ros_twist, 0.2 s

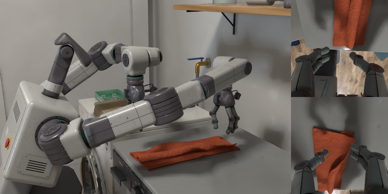R 770 -228 80, -5 -8 -100, 20 -98 7, 56, tips 0 -37 145, 12 36 146, -12 36 147. L 436 -173 131, 0 -1 -100, 1 -100 1, 50, tips 0 34 145, 12 -33 146, -12 -33 146. Camera -7 -1327 578, 37 89 -27, 92 -39 -2

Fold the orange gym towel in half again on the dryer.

right_twist: {linear: {x: 0.011, y: -0.001, z: -0.017}, angular: {x: 0.21, y: 0.15, z: 1.69}}
right_gripper: {position: 0.056}
right_thumb: {thumb_x: 0.000, thumb_y: 0.000, thumb_z: 0.000}
right_index: {index_x: 0.000, index_y: 0.000, index_z: 0.000}
right_middle: {middle_x: 0.000, middle_y: 0.000, middle_z: 0.000}
left_twist: {linear: {x: 0.000, y: 0.000, z: 0.000}, angular: {x: 0.00, y: 0.00, z: 0.00}}
left_gripper: {position: 0.051}
left_thumb: {thumb_x: 0.000, thumb_y: 0.000, thumb_z: 0.000}
left_index: {index_x: 0.000, index_y: 0.000, index_z: 0.000}
left_middle: {middle_x: 0.000, middle_y: 0.000, middle_z: 0.000}
